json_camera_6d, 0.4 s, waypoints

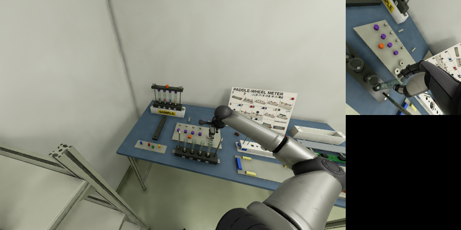R 213 121 632, -2 93 37, 23 -35 91, 15, tips 13 24 104, 20 52 105, 5 52 105, -8 36 47. Base. Head -24 40. Camera 1508, 0 -77 -64
{"arm": {"position": [0.213, 0.121, 0.632], "rotation": [-0.974, -0.105, 0.202, 0.227, -0.355, 0.907], "gripper": 0.015, "thumb": [0.013, 0.024, 0.104], "index": [0.020, 0.052, 0.105], "middle": [0.005, 0.052, 0.105], "ring": [-0.008, 0.036, 0.047]}, "base": [0.000, 0.000, 0.000], "head": [-0.420, 0.696]}

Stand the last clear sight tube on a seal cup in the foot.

{"arm": {"position": [0.212, 0.128, 0.627], "rotation": [-0.973, -0.108, 0.206, 0.233, -0.448, 0.863], "gripper": 0.000, "thumb": [0.012, 0.032, 0.102], "index": [0.020, 0.050, 0.104], "middle": [0.005, 0.046, 0.103], "ring": [-0.008, 0.036, 0.047]}, "base": [0.000, 0.000, 0.000], "head": [-0.420, 0.695]}
